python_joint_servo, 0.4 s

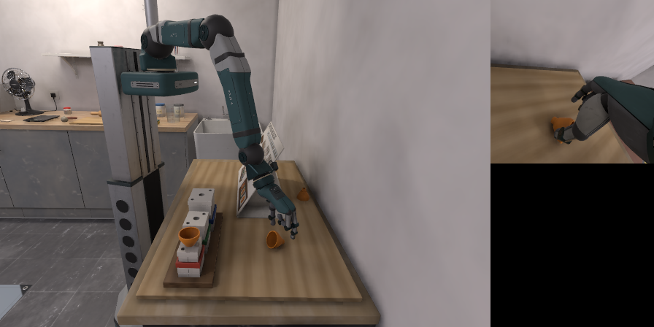R joints 31 82 79 -19 9, 592 -295 78, 6 8 -100, 78 -62 0, 44, tips 15 7 124, 15 87 126, 7 44 74. Torso joints 965. Base. Camera 626 -952 528, -21 91 -36, 97 24 2
arm.servo_j([0.541, 1.436, 1.381, -0.329, 0.164])
arm.gripper.move(0.044)
arm.move_thumb(0.015, 0.007, 0.124)
arm.move_index(0.015, 0.087, 0.126)
arm.move_middle(0.007, 0.044, 0.074)
torso.move(0.965)
base.move(0.000, 0.000, 0.000)

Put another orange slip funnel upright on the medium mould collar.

arm.servo_j([0.572, 1.408, 1.435, -0.354, 0.120])
arm.move_thumb(0.015, 0.006, 0.124)
